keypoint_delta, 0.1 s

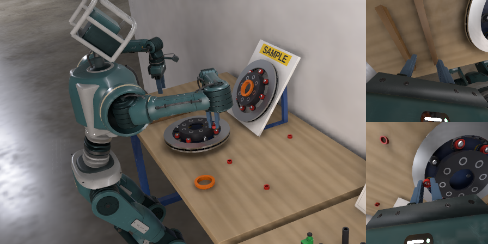R 13 874 1653, 0 100 -1, -92 0 39, 18. L -205 821 1964, 0 100 0, -16 0 -99, 52. Base. Camera 968, -6 45 89, 99 13 0

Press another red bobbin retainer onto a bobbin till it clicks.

R483495554492500505510500498 L500500500500499500500499500
